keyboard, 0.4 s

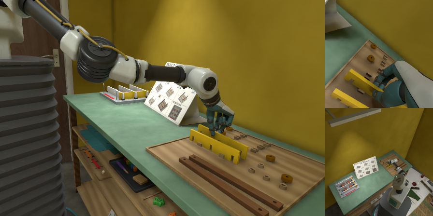R 206 285 727, 1 100 0, 81 0 59, 2, tips 15 38 124, 24 56 125, 6 56 126, -10 40 60, -21 40 55. Base. Camera 1126, 1 27 96, 100 -5 0

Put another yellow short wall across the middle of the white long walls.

> a1 r75 x2 ring -1 1 -2 little -1 0 -2
